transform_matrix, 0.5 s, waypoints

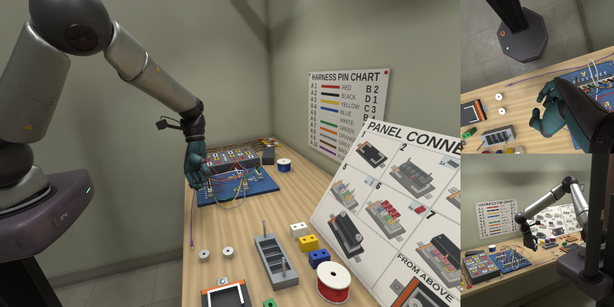R 473 58 113, 33 -73 -59, -48 41 -77, 5, tips 18 33 106, 18 61 108, 7 44 74, -10 41 66, -21 39 60. Base. Camera 482 -495 405, 13 93 -35, 98 -18 -12
matrix: -0.809 -0.483 0.335 0.473 -0.546 0.409 -0.731 0.058 0.216 -0.775 -0.594 0.113; gripper: 0.005; thumb: 0.018 0.033 0.106; index: 0.018 0.061 0.108; middle: 0.007 0.044 0.074; ring: -0.010 0.041 0.066; little: -0.021 0.039 0.060
base: 0.000 0.000 0.000

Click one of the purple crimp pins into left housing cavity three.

matrix: -0.359 -0.900 0.246 0.435 -0.852 0.209 -0.480 0.008 0.381 -0.382 -0.842 0.081; index: 0.017 0.061 0.107
